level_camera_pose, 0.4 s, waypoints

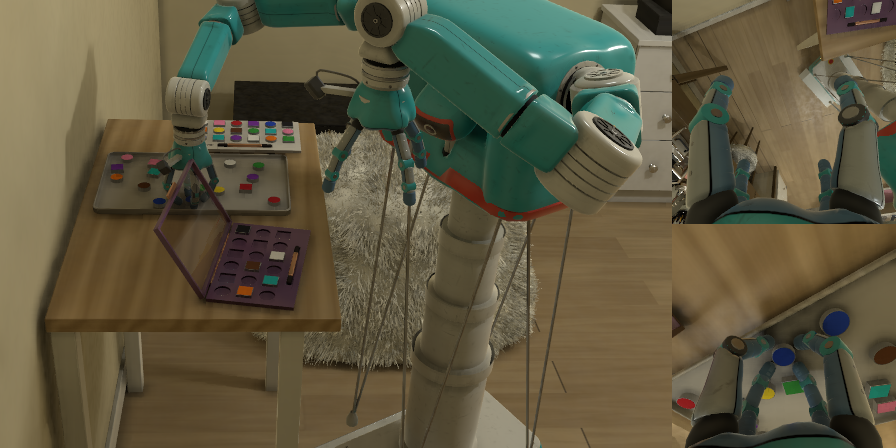R -230 894 1543, 0 100 0, -34 0 94, 33, tips 0 -23 124, 23 0 123, 0 23 123, -23 0 123. L 86 552 1045, 0 100 0, -54 0 84, 126, tips 0 73 123, 73 0 123, 0 -73 123, -73 0 123. Base. Camera 911, 3 52 85, 100 -6 0
R443723636500600500466500594033t500500500i500500500m500500500r500500500 L522638511500600500446500584126t500500500i500500500m500500500r500500500 B500500500

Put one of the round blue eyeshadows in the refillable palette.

R443724636500600501466500594024t500506500i495500500m500495500r505500500 B499500500
